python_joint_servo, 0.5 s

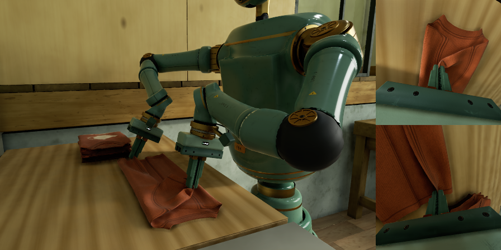R joints 100 47 -122 129 -164 79 -13, 454 -197 831, 47 0 -88, 88 0 47, 3. L joints 65 36 -81 132 91 -124 43, 372 115 840, 24 1 -97, 97 0 24, 3. Torso joints 280. Base. Camera 623 689 1111, -38 -90 -19, -92 39 -1
right.servo_j([1.749, 0.814, -2.135, 2.244, -2.864, 1.378, -0.226])
right.gripper.move(0.003)
left.servo_j([1.135, 0.626, -1.410, 2.310, 1.585, -2.172, 0.748])
left.gripper.move(0.003)
torso.move(0.280)
base.move(0.000, 0.000, 0.000)

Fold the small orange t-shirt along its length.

right.servo_j([1.766, 0.810, -2.154, 2.247, -2.859, 1.368, -0.212])
right.gripper.move(0.034)
left.servo_j([1.137, 0.626, -1.412, 2.314, 1.587, -2.173, 0.753])
left.gripper.move(0.038)
